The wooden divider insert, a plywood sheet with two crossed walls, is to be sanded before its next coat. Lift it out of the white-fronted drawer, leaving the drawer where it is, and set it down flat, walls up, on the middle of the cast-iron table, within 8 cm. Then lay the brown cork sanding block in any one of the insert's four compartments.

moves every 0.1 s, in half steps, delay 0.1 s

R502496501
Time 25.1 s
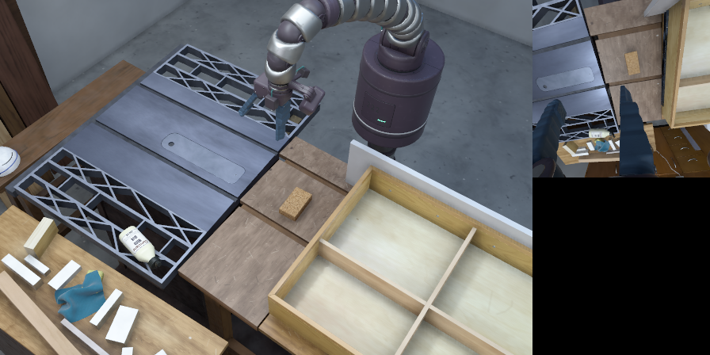C551 R509798533500600500580500440116e551715574

R505500498500496500500
R511502494499492502497
R520504486497486503500
R531506475494476504494
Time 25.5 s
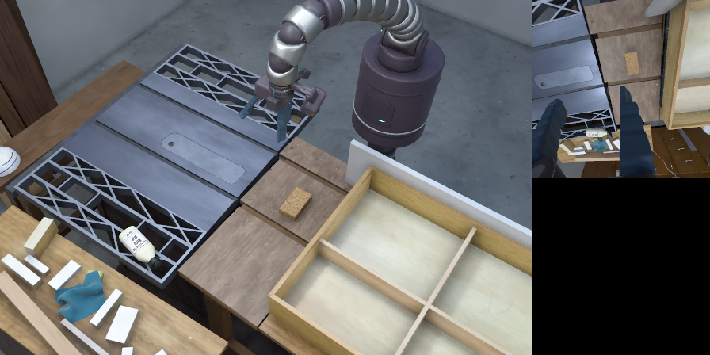C551 R511799532499600499582500443113e551714574

R540510462493464508500
R551514451490456509495
R559516441489448513500
R568522436487440517495
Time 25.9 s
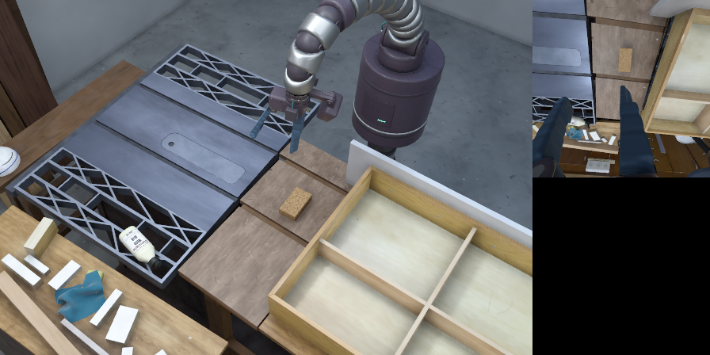C551 R520803523494600493595503469104e558711573

R573522432488438519500
R574520430490438522494
R572522431491438522500
R572524431493438523495
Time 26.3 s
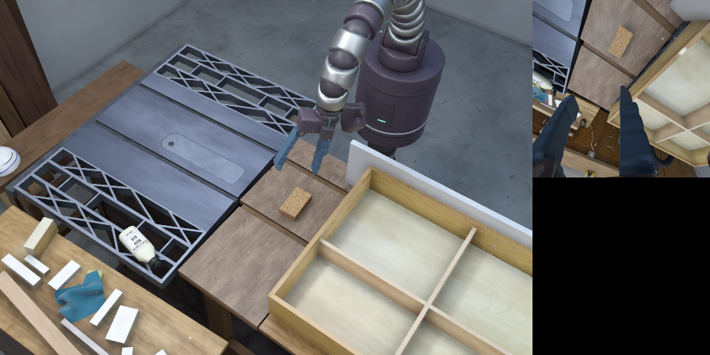C551 R535809507485597482597518516093e572710570

R569520432493440525500
R571522433494440526495
R572518429496440528500
R572520431497442531495
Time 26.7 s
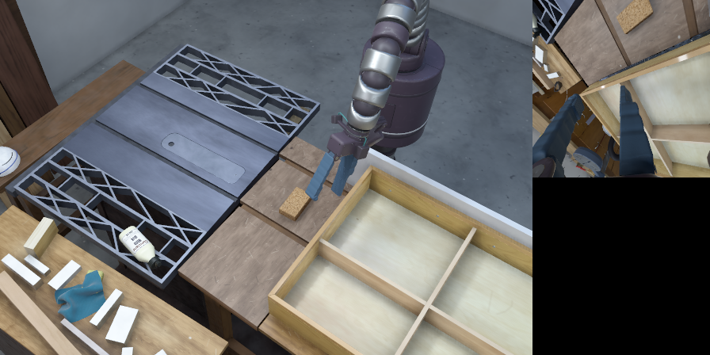C551 R550814491477592470575537556083e586712564

R571522433500444534500
R569520432500444534495
R570520429502444535500
R570522430503444537495
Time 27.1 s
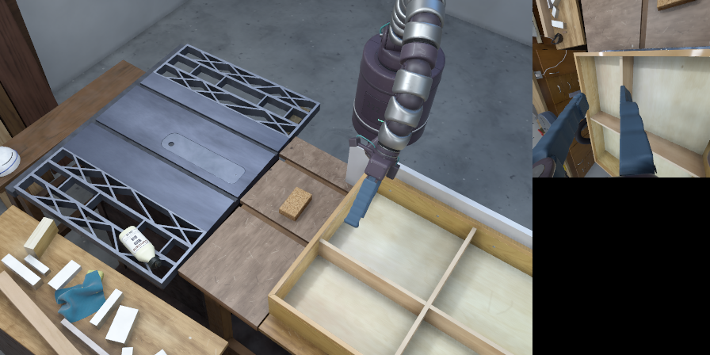C551 R566820476469586460533550580073e602718556

R570520430502446539500
R570518430503448542495
R570520430505450543500
R569524432507452543495
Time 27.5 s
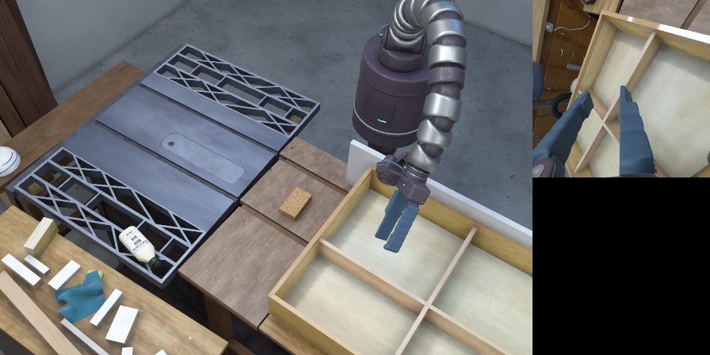C551 R581826460461578450484547587063e618729548

R569520432506452545500
R573522432507452548496
R571518433508456546500
R564518441508462542497
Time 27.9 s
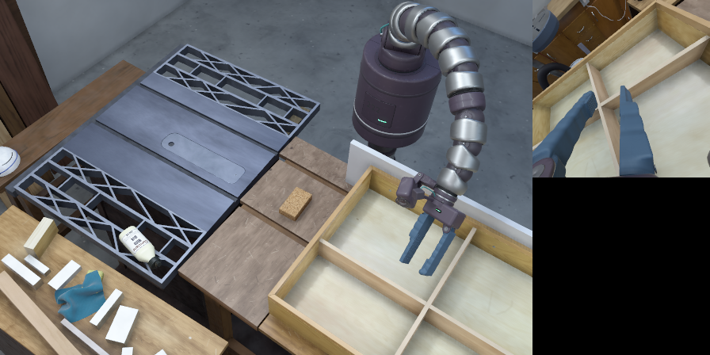C551 R596831445454568443442526577054e630745542

R554512448505466536500
R542508458503472531500
R528502472500482522500
R518498481499488513500
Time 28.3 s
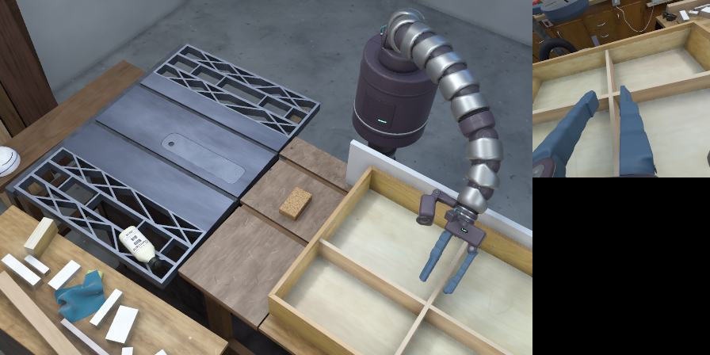C551 R607835434451560437422503563051e635761537

R508496490497494507500
hold
hold
hold
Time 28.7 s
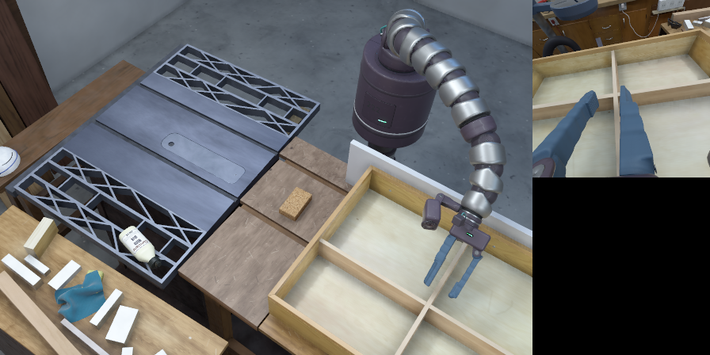C551 R609836432451558435420500560051e636765536

hold
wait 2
R502492505
hold
hold
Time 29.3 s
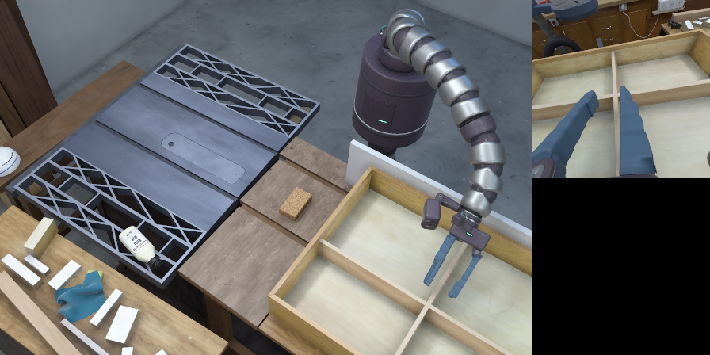C551 R609835432451557434420500560051e636765536

hold
R501500503
R501506503500500500495
R502514501
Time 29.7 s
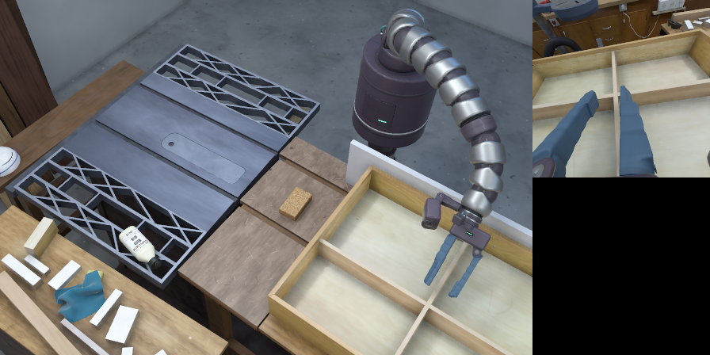C551 R609836432451557434420500560051e636765536

R502524501500500500491
R504536500e493544495
R504544500500498500496e491548490
R504546500e492548493
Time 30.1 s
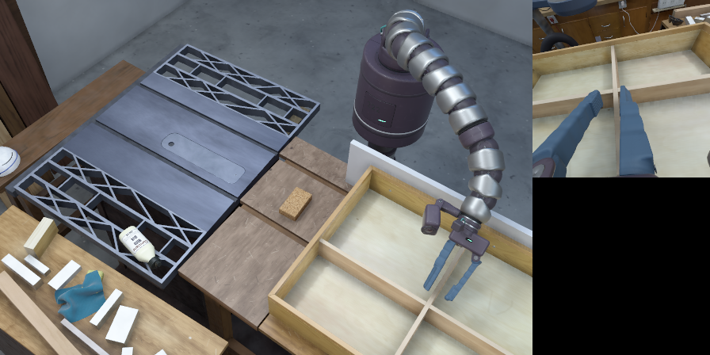C551 R610843432451558435420500560039e635771535

R505540498498500499492e495550492
R505532498498500499500e497542492
R508524497500498500494e498534493
R507514498e500526496
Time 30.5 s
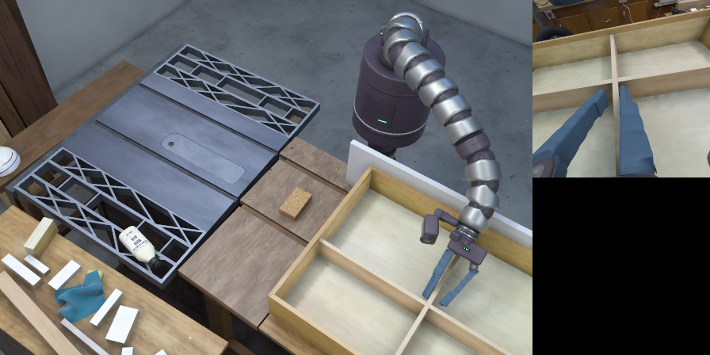C551 R611852430451558435420500560026e635780534

R506508500e503518499
Re501510496
R504500500
R504498500497500501476
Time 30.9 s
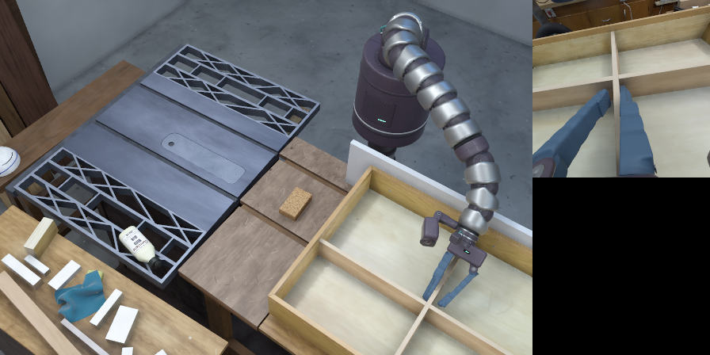C551 R612854430451558435420500560024e635784533

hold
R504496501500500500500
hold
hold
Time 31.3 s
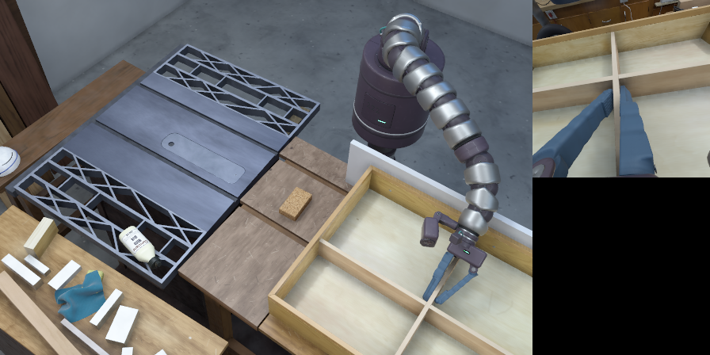C551 R612854430451557434420500560012e635784533

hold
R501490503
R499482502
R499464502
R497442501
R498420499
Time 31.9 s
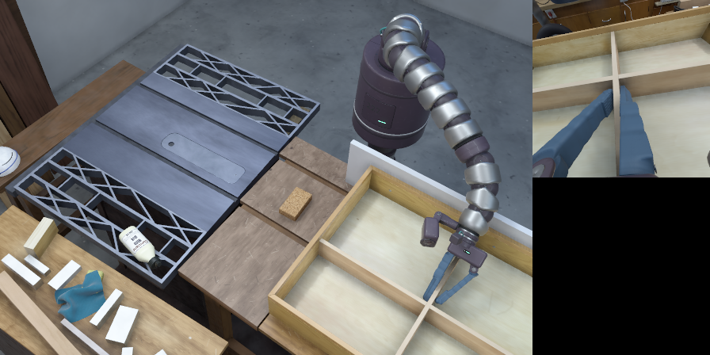C551 R612853430451558435420500560012e635782533

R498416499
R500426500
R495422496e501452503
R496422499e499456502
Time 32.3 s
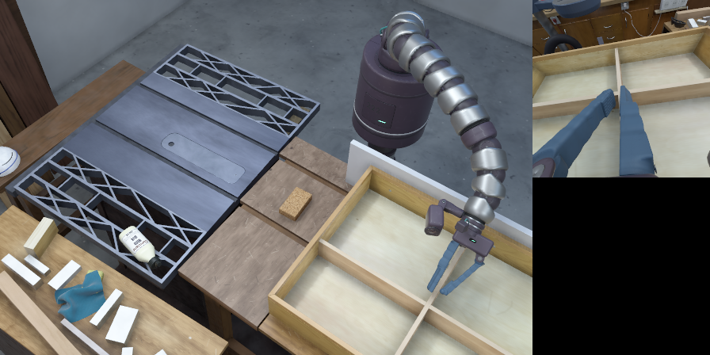C551 R611836429451557434420500559013e636768534

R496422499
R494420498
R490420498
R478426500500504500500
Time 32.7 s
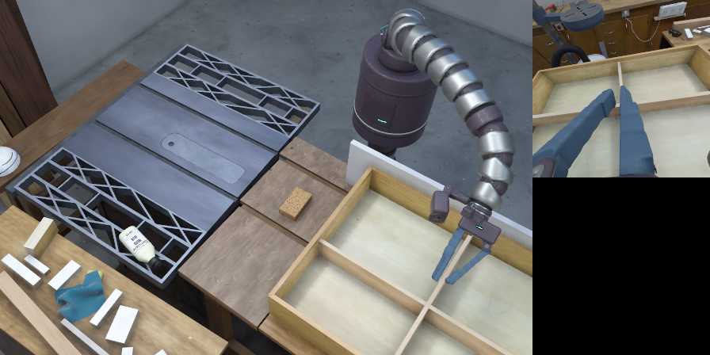C551 R610820428451557434420500559013e636757535

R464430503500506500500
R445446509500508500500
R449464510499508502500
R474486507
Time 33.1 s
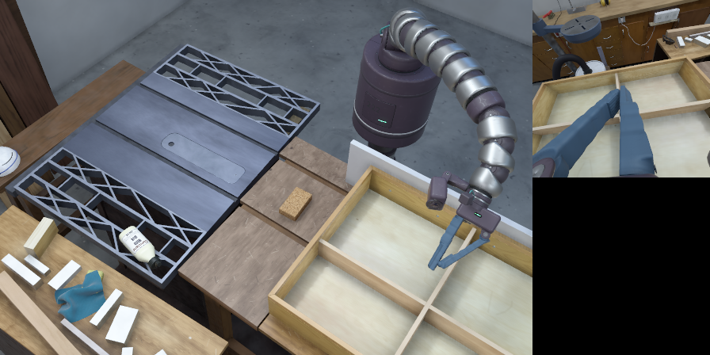C551 R603806428449558436422500562000e634748536

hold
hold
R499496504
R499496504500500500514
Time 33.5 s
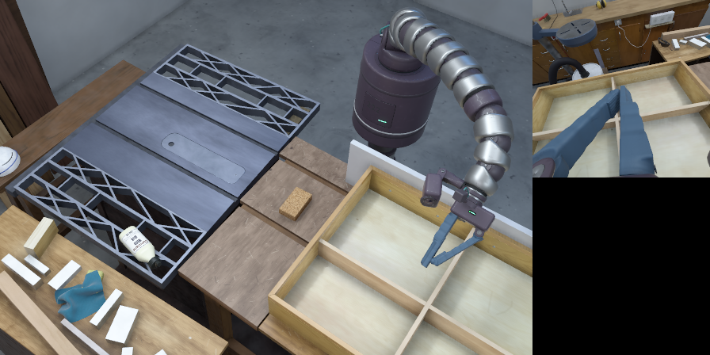C551 R600805428448557437423500564000e633747536

R502500505500500500506
R505508504500500500508
R509520505500498500500
R514534508500498500518
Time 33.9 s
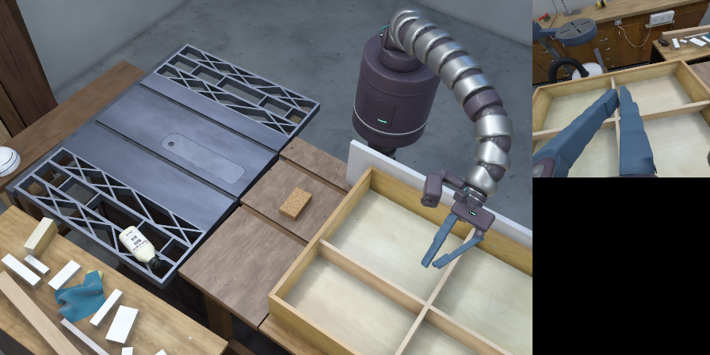C551 R600806429448558437423500564007e633748536

R520548510498498499500
R526560510498496499518
R527568513500496500500
R527570513500496500512
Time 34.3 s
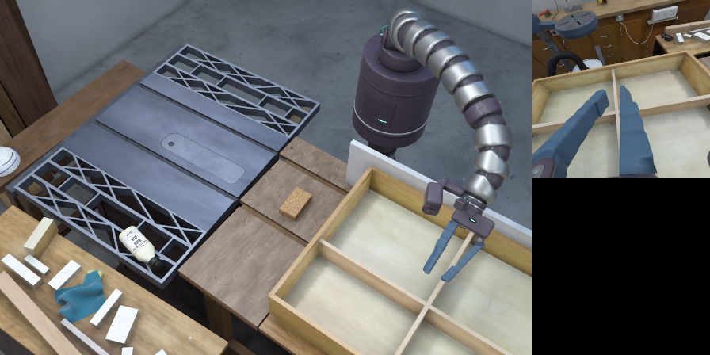C551 R604817430449557436422500562035e635753536

R524558509500496500500
R518546509501496498503
R512532509
R506518507
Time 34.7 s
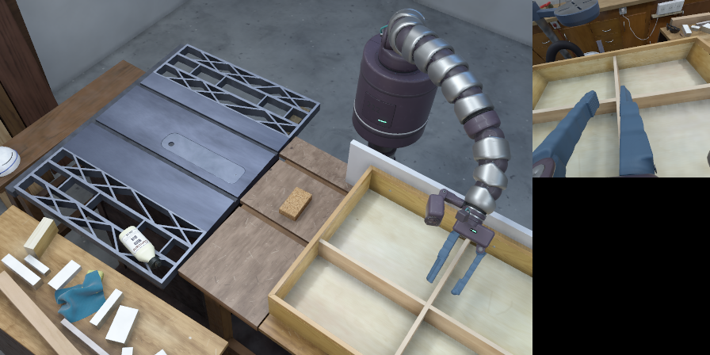C551 R610831431451557435420500560050e637762536

R503506503
hold
hold
R500494504
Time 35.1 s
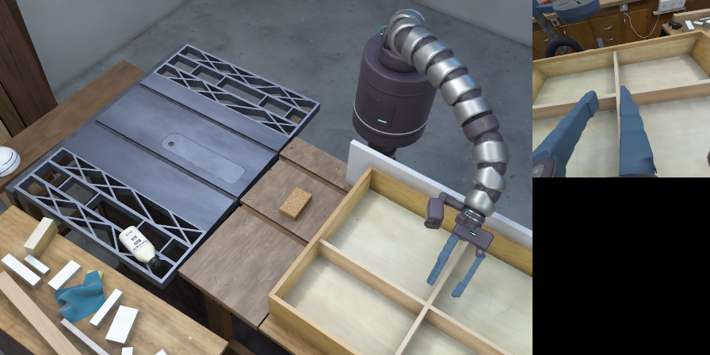C551 R611834432451558434420500560050e637764536

hold
R499498504
R499502502
R499510502500500500496
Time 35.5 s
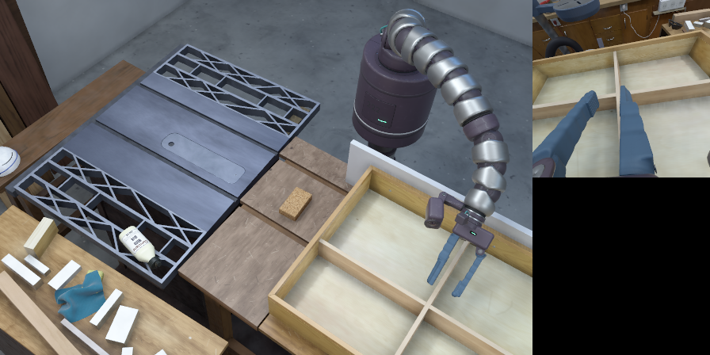C551 R611834432451558434420500560050e637764536

R499520502
R499530502497500501495
R499538502
R499546502500500500496
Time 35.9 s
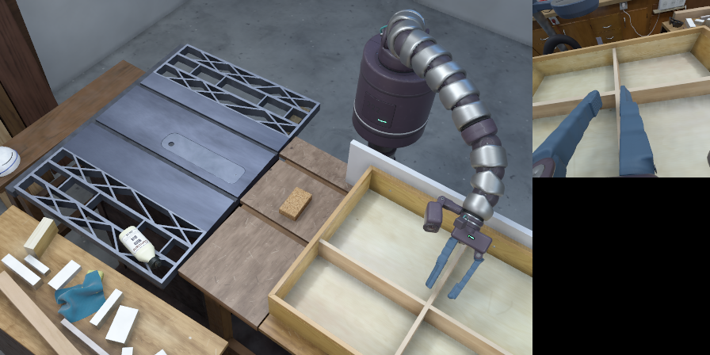C551 R611839431451557434420500560042e636768535

R499548502e488552491
R500540500500498500493e490548498
R503534497
R506524496498498499494
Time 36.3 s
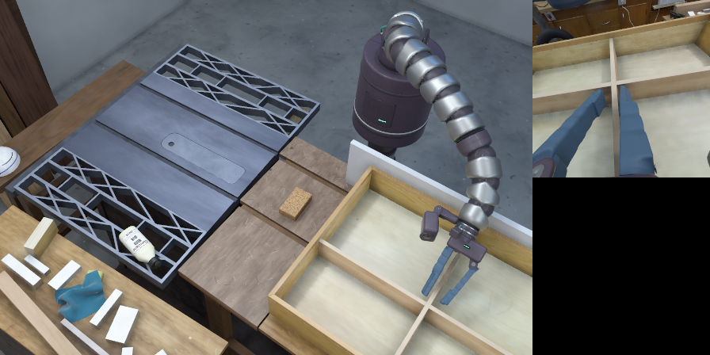C551 R610850431450558435420499560031e635778534

R507510498
R506504500
R504500501
hold
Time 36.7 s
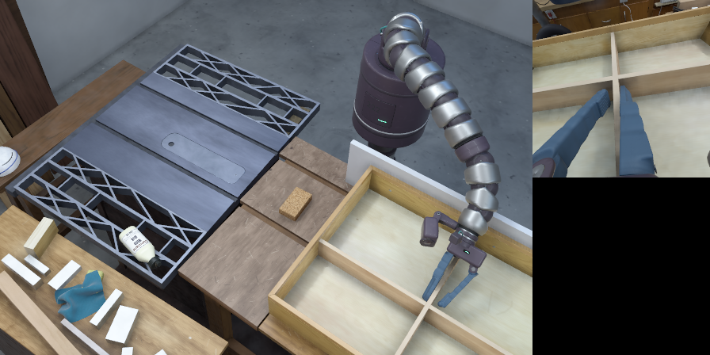C551 R611854430451557434420500560025e635783533

hold
R501496503500500500475
hold
hold
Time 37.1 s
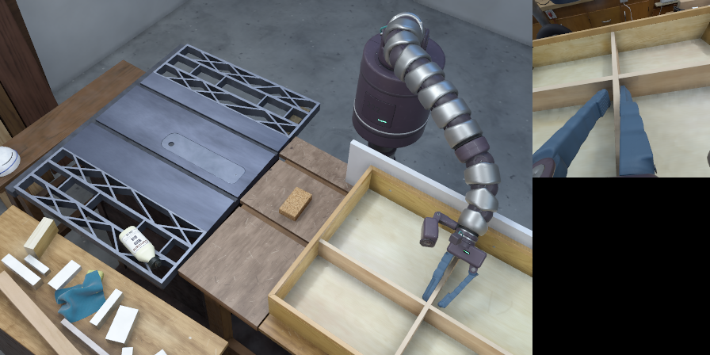C551 R611854430451557434420500560021e635783533

hold
hold
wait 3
R499492504
R499486504
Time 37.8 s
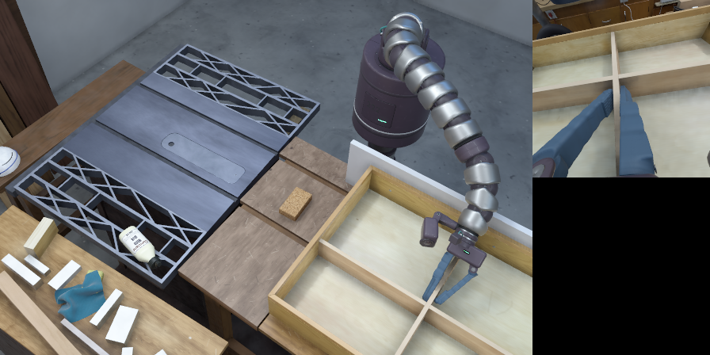C551 R612854430451557434420500560012e635783533

R499472502
R497456501
R496436499
R496424499
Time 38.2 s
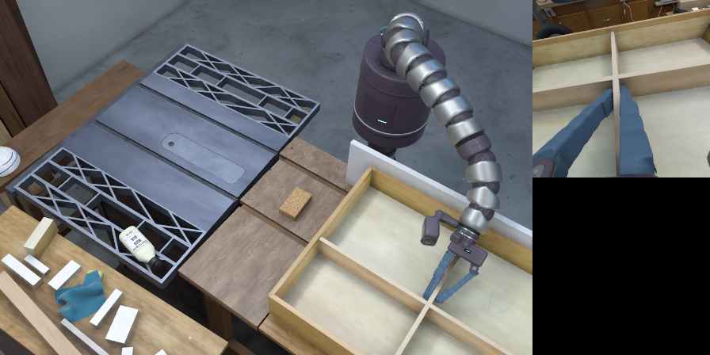C551 R611851430451559435420499560012e635780533

R494422498
R494424498e494462510
R494426498e497464503
R494436498
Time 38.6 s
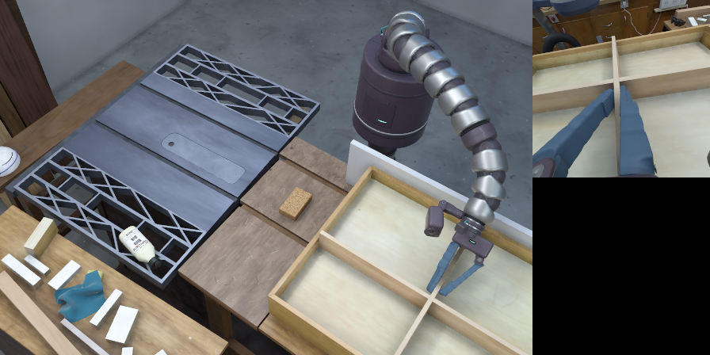C551 R611838429451558435420499560012e636770534

R498452499
R501462503
R500470504
hold
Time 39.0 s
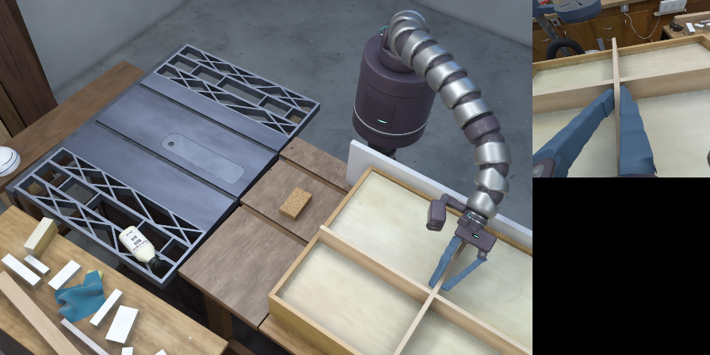C551 R611831428451558435420499560012e636764534

hold
R500492504496500500500
R500498504493500502500
R502510507493500502500
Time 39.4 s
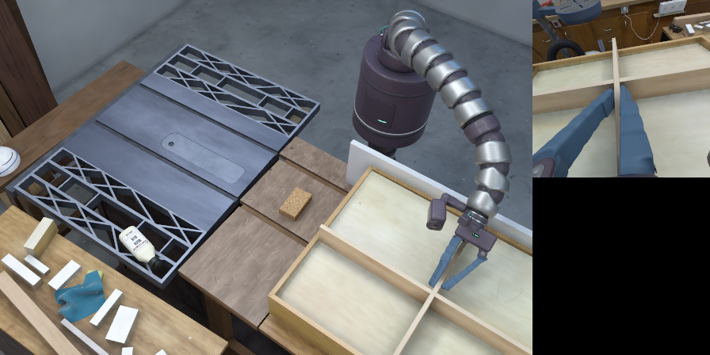C551 R611831429450557434420499560012e637764535

R502518505496500500500
R502532507
R500540506
R502540507
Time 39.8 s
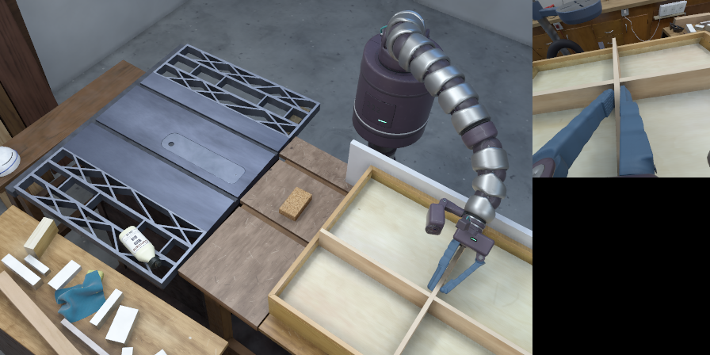C551 R611838429450554433420500560012e637770535

R502534507
R502528507e493534497
R502524507
R500510506
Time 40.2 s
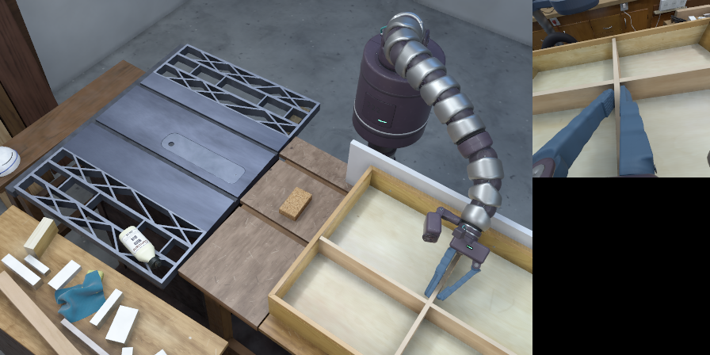C551 R612848430450555433420500560012e636779534

R500502506499500502500
R500498506
R499502504501500498514
hold
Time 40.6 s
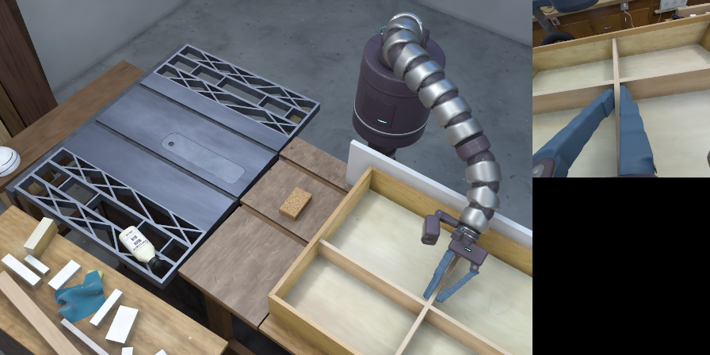C551 R611851430450554432420500560012e635782534

hold
R502504505502500501500
hold
R498504506503500499500
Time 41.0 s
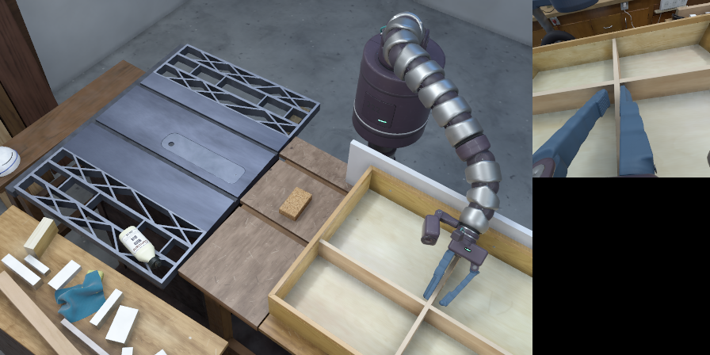C551 R611851430450554433420500560026e635782534

R498508506506500496500
R498514506509500493500
R499518504512500492500
R499518502510500491500
